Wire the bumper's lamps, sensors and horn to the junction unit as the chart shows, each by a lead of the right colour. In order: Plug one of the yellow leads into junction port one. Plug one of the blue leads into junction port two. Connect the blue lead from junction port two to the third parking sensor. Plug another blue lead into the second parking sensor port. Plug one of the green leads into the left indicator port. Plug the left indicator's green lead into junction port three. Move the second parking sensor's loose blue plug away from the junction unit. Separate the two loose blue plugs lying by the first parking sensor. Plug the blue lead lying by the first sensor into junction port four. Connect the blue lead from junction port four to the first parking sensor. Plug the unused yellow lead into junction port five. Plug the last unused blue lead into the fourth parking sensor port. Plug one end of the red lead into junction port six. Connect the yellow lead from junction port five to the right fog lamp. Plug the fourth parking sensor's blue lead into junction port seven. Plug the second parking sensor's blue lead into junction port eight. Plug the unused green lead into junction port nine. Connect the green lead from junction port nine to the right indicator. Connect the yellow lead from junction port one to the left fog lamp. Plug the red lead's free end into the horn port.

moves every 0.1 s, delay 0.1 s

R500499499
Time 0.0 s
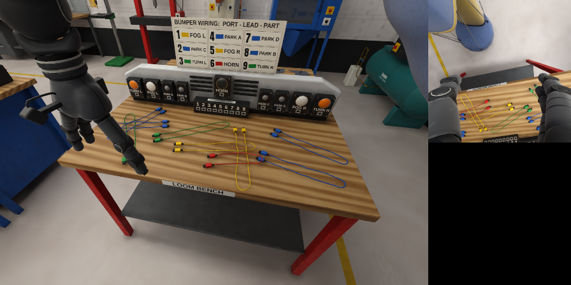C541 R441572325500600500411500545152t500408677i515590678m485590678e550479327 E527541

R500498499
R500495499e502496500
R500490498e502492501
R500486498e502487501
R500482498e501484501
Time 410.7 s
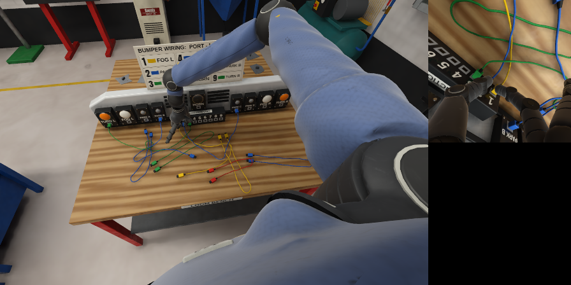C553 R452702433495598522436514425064t500477680i515626655m485501674e546556404 E470553

R447476474500499501500t500507498e461494498
R442486483500499502500t500502500e455500496
R441498494500499502500e454509494
R443509507500499502500e450516491
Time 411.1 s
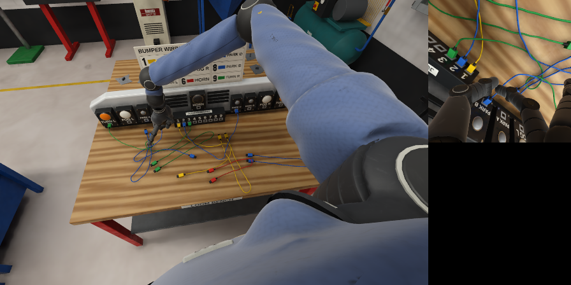C553 R429695425493597522436512424054t500487677i515626655m485501674e531553404 E470553

R447518516500499502500
R451522520
R456522519501500503500
R466517515
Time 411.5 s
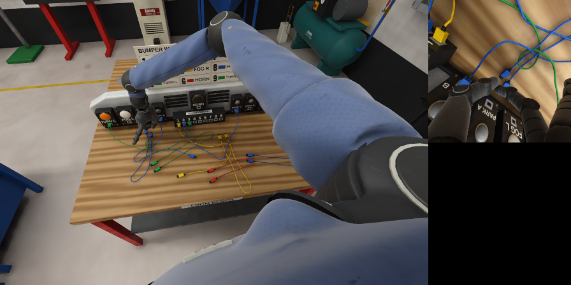C553 R407703432491597520437510423054t500487677i515626655m485501674e510561398 E470553

R477512511501499502500
R488505505
hold
R501498500
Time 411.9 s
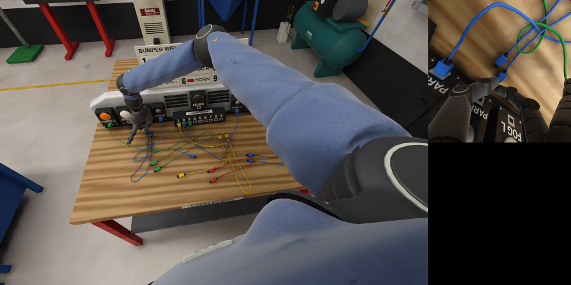C553 R398708436489597521437509423054t500487677i515626655m485501674e500568394 E470553

hold
hold
hold
Rt500489499m500510501
Rm500511502
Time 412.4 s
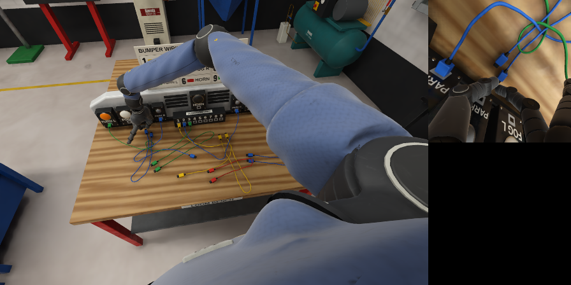C553 R398708436488597521437509423054t500487677i515626655m485501674e500568394 E470553

Rm500511503
Rt500496500m500513503
Rm500512502
hold
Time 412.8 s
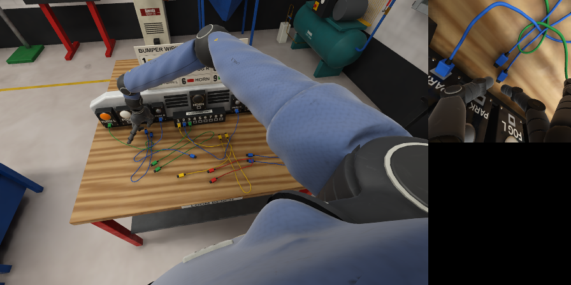C553 R399708436488597521437509423072t500476676i515626655m485516677e500568395 E470553

hold
hold
hold
R498505496500503500500
R497511494500504500500
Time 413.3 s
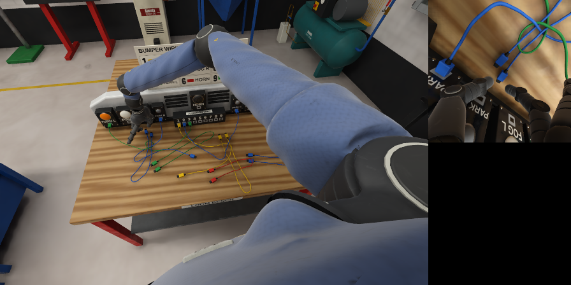C553 R399708436488597521437509423076t500476676i515626655m485522678e500568395 E470553

R498514494501503500500e488511494
R499512497e490510495
R499509498
R500507498500500500500
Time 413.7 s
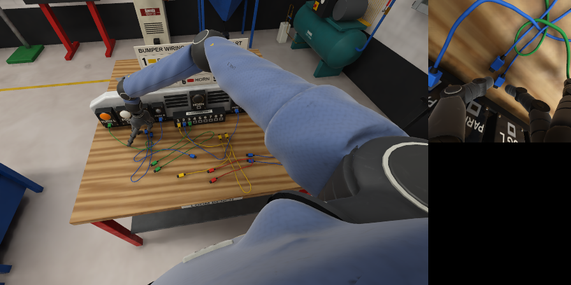C553 R398713435489597522434509426076t500476676i515626655m485522678e498571393 E470553

R500503499
hold
hold
hold
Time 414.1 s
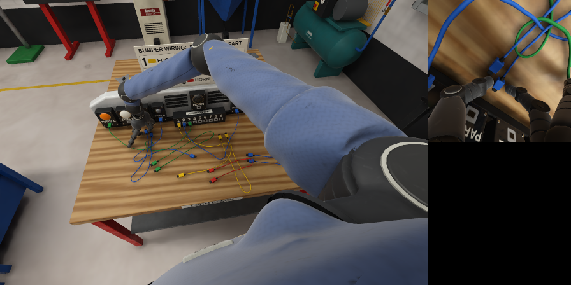C553 R398716435489597522434509426076t500476676i515626655m485522678e497573392 E470553

R500499498t500508500m500492500
hold
hold
Rt500507500
Rt500509499m500495500
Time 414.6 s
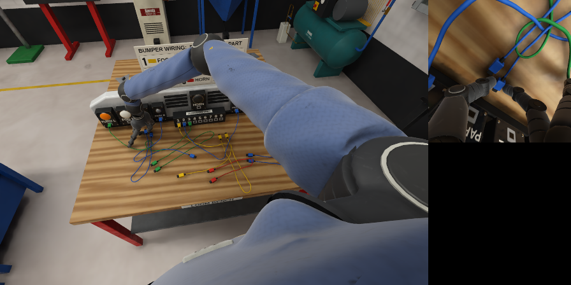C553 R398716435489597522434509426067t500482677i515626655m485517678e497573392 E470553

Rt500510498m500493499
Rt500509497m500490498
Rm500487496
Rt500506496m500485495
